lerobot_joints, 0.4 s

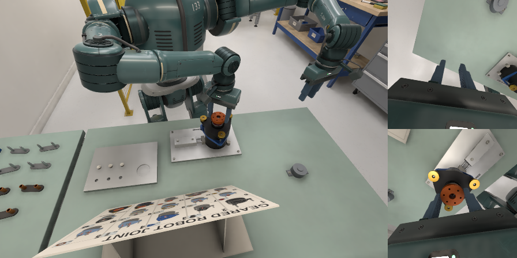R joints 99 11 -103 105 -85 77 149, 360 27 153, 1 0 -100, -83 -56 -1, 52. L joints 114 64 -118 101 -81 82 -151, 449 352 187, -1 1 -100, -8 -100 -1, 33. Torso joints 457. Base. Camera 718 -253 605, -58 29 -76, 46 89 -1
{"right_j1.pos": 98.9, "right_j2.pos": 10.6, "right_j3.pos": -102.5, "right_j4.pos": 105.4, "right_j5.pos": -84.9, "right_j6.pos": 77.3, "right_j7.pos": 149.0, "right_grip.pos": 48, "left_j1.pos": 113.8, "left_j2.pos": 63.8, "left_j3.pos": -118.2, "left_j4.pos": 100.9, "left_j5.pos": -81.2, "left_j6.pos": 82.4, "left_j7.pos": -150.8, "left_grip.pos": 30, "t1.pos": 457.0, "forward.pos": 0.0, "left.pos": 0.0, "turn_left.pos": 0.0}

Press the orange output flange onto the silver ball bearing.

{"right_j1.pos": 98.2, "right_j2.pos": 10.5, "right_j3.pos": -103.2, "right_j4.pos": 105.4, "right_j5.pos": -85.7, "right_j6.pos": 76.7, "right_j7.pos": 149.6, "right_grip.pos": 39, "left_j1.pos": 113.8, "left_j2.pos": 63.8, "left_j3.pos": -118.2, "left_j4.pos": 100.9, "left_j5.pos": -81.2, "left_j6.pos": 82.4, "left_j7.pos": -150.8, "left_grip.pos": 30, "t1.pos": 457.0, "forward.pos": 0.0, "left.pos": 0.2, "turn_left.pos": 0.0}
